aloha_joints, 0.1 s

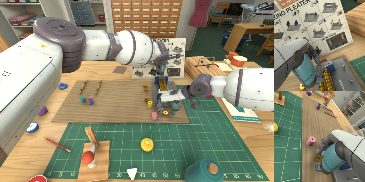R joints 112 58 -111 112 87 -34 -8, 640 -167 34, 0 -1 -100, 49 87 -1, 30, tips 22 32 153, 33 83 155, 9 83 154. L joints 117 4 -115 64 73 -49 79, 910 -169 93, -3 -17 -99, -100 -5 4, 2, tips 25 -41 134, 28 -71 135, 9 -56 79. Torso joints 490. Base. Head 0 41. Camera 193 0 584, 75 0 -66, 0 -100 0
[2.048, 0.066, -2.015, 1.110, 1.281, -0.851, 1.384, 0.02, 0.025, -0.041, 0.134, 0.028, -0.071, 0.135, 0.009, -0.056, 0.079, 1.956, 1.012, -1.938, 1.962, 1.515, -0.600, -0.136, 0.26, 0.022, 0.032, 0.153, 0.033, 0.083, 0.155, 0.009, 0.083, 0.154, 0.490, 0.000, 0.000, 0.000, 0.000, 0.722]

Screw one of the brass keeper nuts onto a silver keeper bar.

[2.049, 0.066, -2.016, 1.113, 1.279, -0.851, 1.388, 0.00, 0.026, -0.053, 0.128, 0.029, -0.059, 0.128, 0.009, -0.056, 0.079, 1.960, 1.010, -1.950, 1.961, 1.510, -0.587, -0.134, 0.25, 0.022, 0.032, 0.153, 0.033, 0.083, 0.155, 0.010, 0.083, 0.155, 0.490, 0.000, 0.000, 0.000, 0.000, 0.724]
